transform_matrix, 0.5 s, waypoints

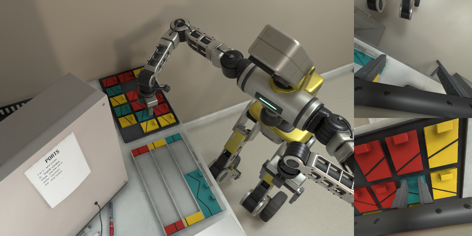R 326 -437 29, 1 0 -100, 33 94 1, 21. L 309 209 197, 0 0 -100, 0 100 0, 110. Base. Camera 872 309 1176, -42 -44 -80, -72 69 1
right matrix: -0.945 0.328 0.007 0.326 0.328 0.945 0.004 -0.437 -0.006 0.006 -1.000 0.029; gripper: 0.021
left matrix: -1.000 0.000 0.002 0.309 0.000 1.000 0.000 0.209 -0.002 0.000 -1.000 0.197; gripper: 0.110
base: 0.000 0.000 0.000

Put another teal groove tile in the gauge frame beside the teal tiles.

right matrix: -0.942 0.336 0.013 0.328 0.336 0.942 -0.002 -0.415 -0.013 0.003 -1.000 0.059; gripper: 0.000
